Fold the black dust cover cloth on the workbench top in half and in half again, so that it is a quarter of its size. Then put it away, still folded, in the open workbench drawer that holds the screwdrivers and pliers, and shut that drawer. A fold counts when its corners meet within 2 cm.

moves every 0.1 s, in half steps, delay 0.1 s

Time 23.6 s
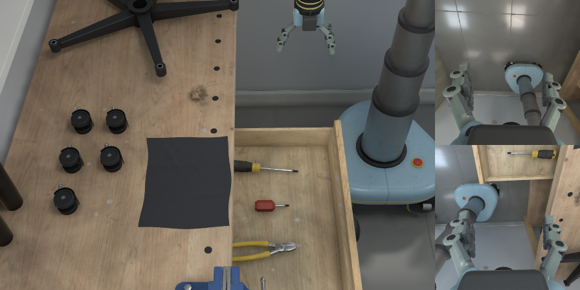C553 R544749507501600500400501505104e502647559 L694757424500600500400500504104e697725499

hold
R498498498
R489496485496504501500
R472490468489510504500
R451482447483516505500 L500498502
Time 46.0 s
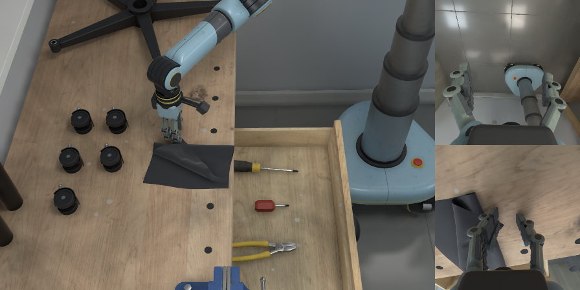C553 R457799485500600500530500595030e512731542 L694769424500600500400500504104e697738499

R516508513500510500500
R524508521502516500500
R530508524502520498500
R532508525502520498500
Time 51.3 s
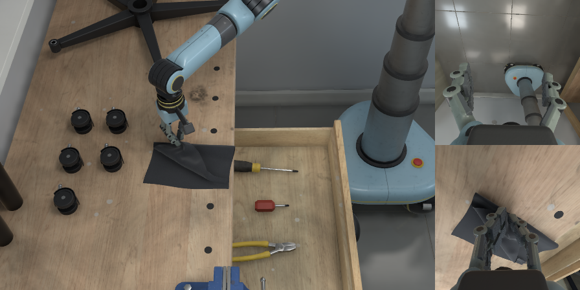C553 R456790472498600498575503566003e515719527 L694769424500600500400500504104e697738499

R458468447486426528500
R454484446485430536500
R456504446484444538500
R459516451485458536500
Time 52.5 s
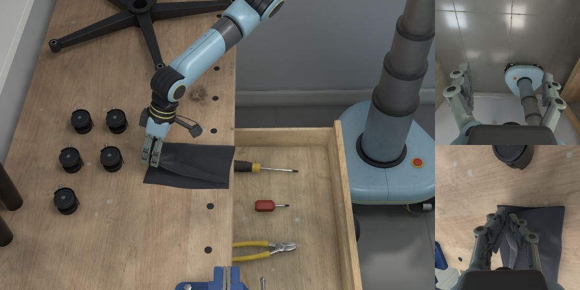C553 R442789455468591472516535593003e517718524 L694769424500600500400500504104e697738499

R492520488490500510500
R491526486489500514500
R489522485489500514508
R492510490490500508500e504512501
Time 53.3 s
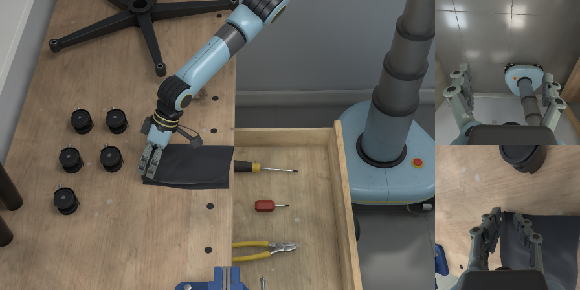C553 R440794452459584464512544589028e519722524 L694769424500600500400500504104e697738499

R502484500501502496510
R504470509504508489500
R512452513508514479500
R531448510506532469500
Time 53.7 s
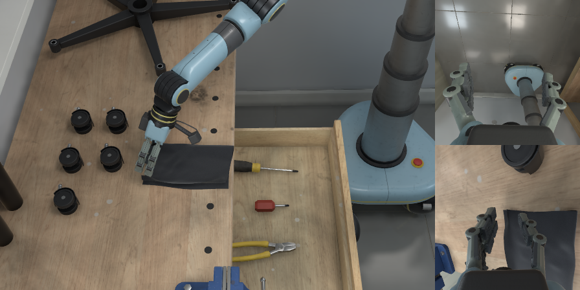C553 R441787453465588468520540589037e518719524 L694769424500600500400500504104e697738499

R552450506504552460500
R567456501503568456500
R576458499504578458503
R580458498508584461500
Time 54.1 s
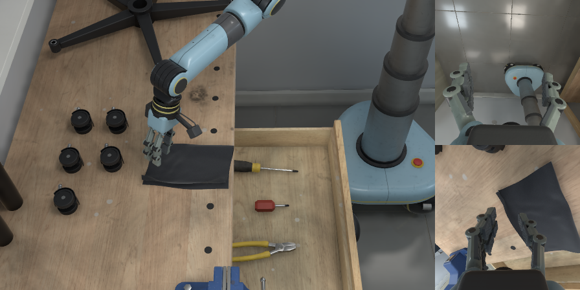C553 R456777452484597484575522562039e519713519 L694769424500600500400500504104e697738499

R582458496509586465504
R584458496512586472500
R580462498515584476500
R567464499511572484500
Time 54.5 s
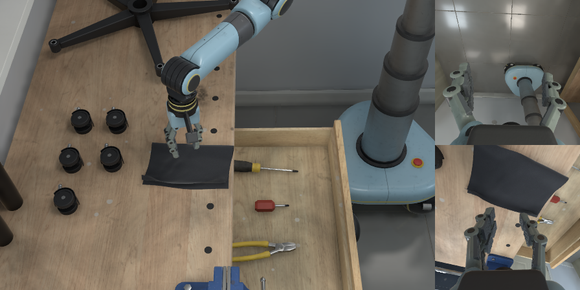C553 R472768451498600497600502506041e523710514 L694769424500600500400500504104e697738499

R553472500506556491500
R530486504503532496500
R512496502
hold
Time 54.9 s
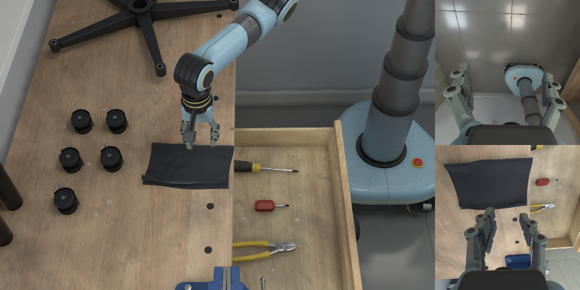C553 R478766451500600499599500486041e524716516 L694769424500600500400500504104e697738499

hold
hold
R500508502e501504496 L500510502e500510500
R500524502e501522496 L500526500e500526500
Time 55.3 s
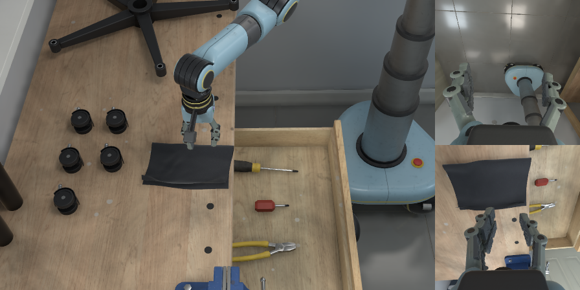C553 R478767451500600500599500487041e524716515 L694771424500600500400500504104e697738499

R500542500e500538498 L500544498e500540500
R500548500e500544498 L500552498e500544500
R500542500500500500500e500542498 L500546500e500542500
R500536502e498542500 L502542502502500500500e500542498
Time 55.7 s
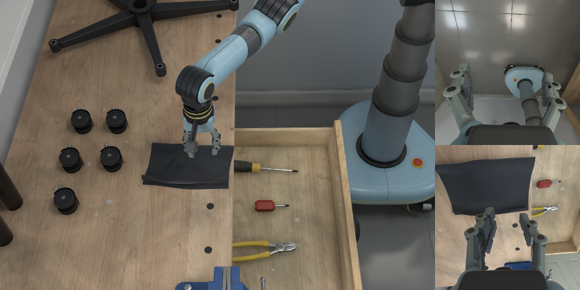C553 R478777451500600500599500487042e524724515 L694781424500600501400500504104e697747499

R500536502e498544500 L502544502e500544498
R500538502e498546502 L500546502e500546500
R502530502e498544502 L500536502e498542498
Re496532499 L500518502e499528496
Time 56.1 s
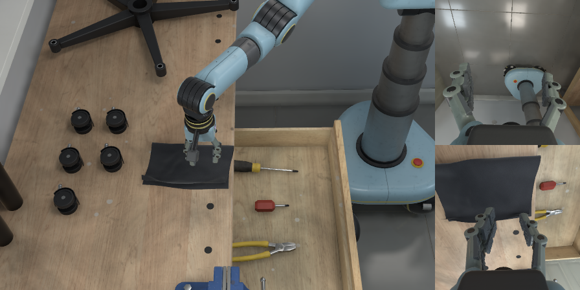C553 R478784451500600500599500487042e524734516 L694790424500600502400500504104e697757499

hold
R500498500 L500498500500500500500
hold
hold
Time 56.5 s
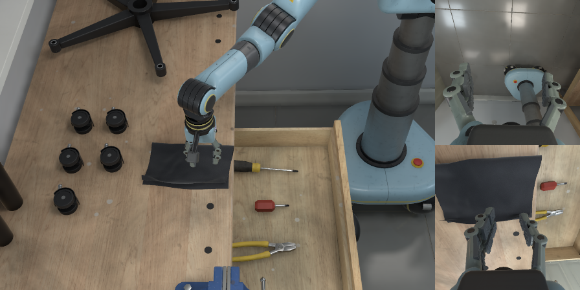C553 R478784451500600500599500487042e523736515 L694790424500600502400500504104e697758498

R472504507500470500490
R443506511498438502480
R428508514494420509500
R419508517491408516481
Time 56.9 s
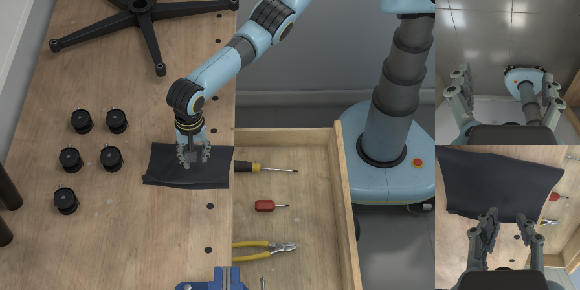C553 R468786453498600498597502525021e521727514 L694790424500600502400500504104e697758498

R411510517489400524500
R409510517490400531485
R407512516495400536500
R407512516500400541500
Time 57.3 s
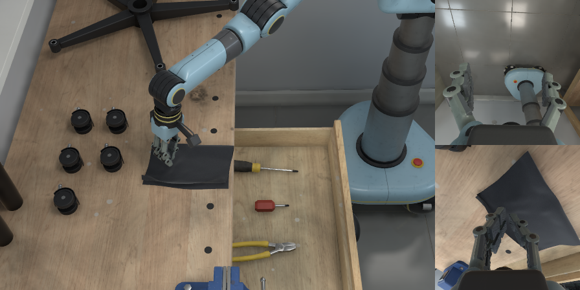C553 R449788457484598485552521583000e516726519 L694790424500600502400500504104e697758498

R425516509500420539500
R451526502498450530500
R473532491496474522500
R487530483493490515500
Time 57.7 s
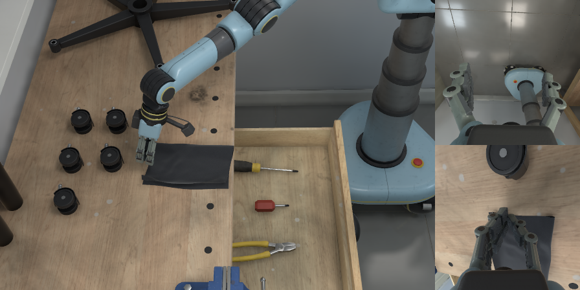C553 R437794458470592475508528596000e514730523 L694790424500600502400500504104e697758498

R496518477490498510500 L502500500
R498506471490500510500
R498502471490500510500
R499500473490500508500
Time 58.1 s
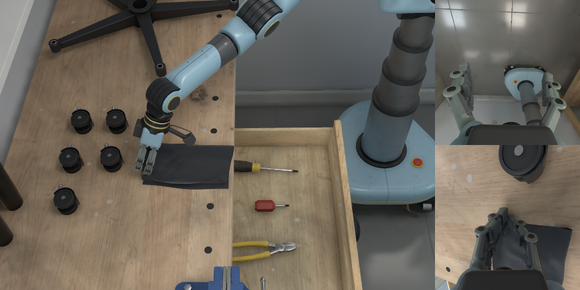C553 R437796451463587468504536593000e516733522 L694790424500600502400500504104e697758498

R497506483493500507500
R497510493495500505500
R500508498
R500504500
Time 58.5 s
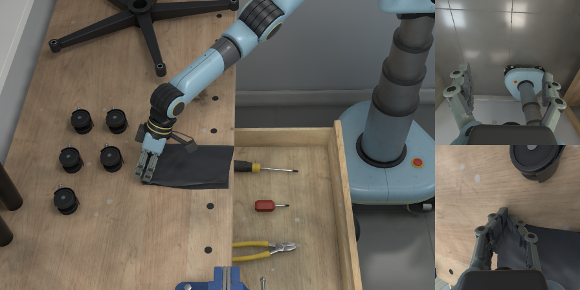C553 R436798449461585465503539592000e516735522 L694790424500600502400500504104e697758498

hold
hold
R500490502502500498500
R502466502505500495500
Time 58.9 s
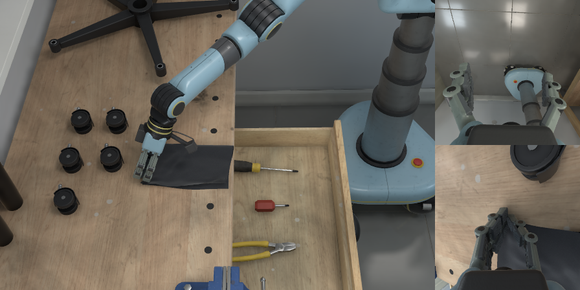C553 R436797450461586466503538592000e516733522 L694790424500600502400500504104e697758498

R513450505508500489500
R531454506513500484500
R558472507519500477500
R588488507525500468500
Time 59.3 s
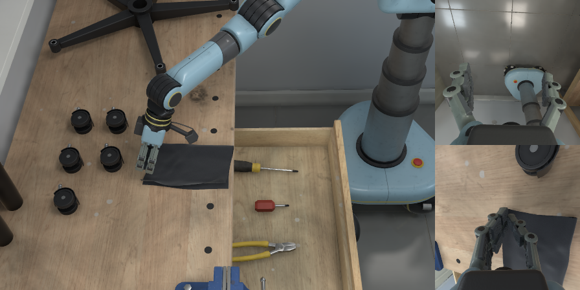C553 R445788450474594476508527596000e517729520 L694790424500600502400500504104e697758498

R604500510529500465500
R610500510529500467500
R608500511526502473500
R602502512522502480500
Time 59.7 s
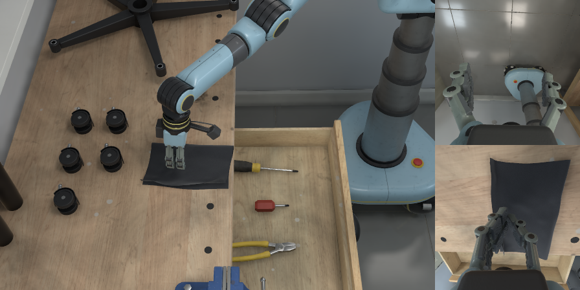C553 R468788452495600495512506599000e521730516 L694790424500600502400500504104e697758498

R596502511515500485500
R589500512508500491500
R573500511
R539502508
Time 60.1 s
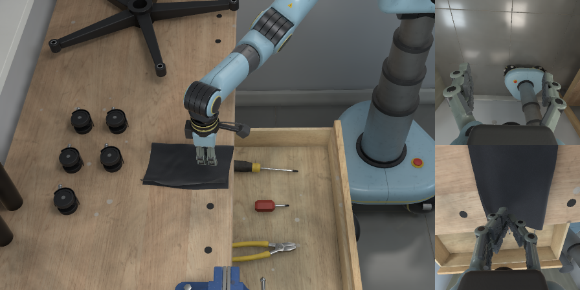C553 R483788453499600499512501599000e523746521 L694790424500600502400500504104e697758498

R512502502
hold
R502500500
hold
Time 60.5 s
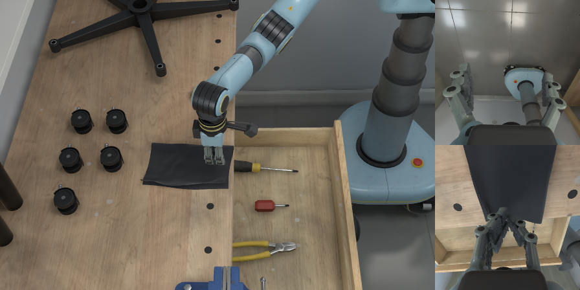C553 R485789453500600500512500599000e523746521 L694790424500600502400500504104e697758498

hold
R502498502
hold
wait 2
R504520493
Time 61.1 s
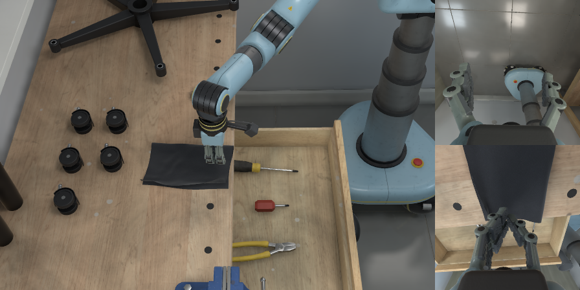C553 R485789454500600500512500599000e523747522 L694790424500600502400500504104e697758498

R505540485
R504542480
R502530478
R499514475
